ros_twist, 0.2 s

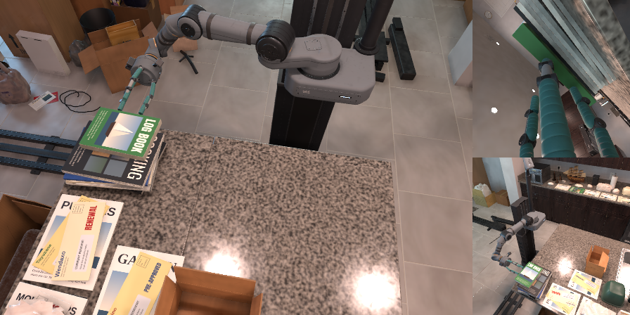R 302 -611 1022, 100 -3 -1, -1 1 -100, 72. Base. Camera 1024 -113 1933, -53 -9 -84, -18 98 0

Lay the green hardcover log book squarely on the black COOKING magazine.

twist: {linear: {x: 0.077, y: -0.003, z: 0.004}, angular: {x: 0.00, y: 0.00, z: 0.00}}
gripper: {position: 0.072}
cmd_vel: {linear: {x: 0.000, y: 0.000}, angular: {z: 0.00}}
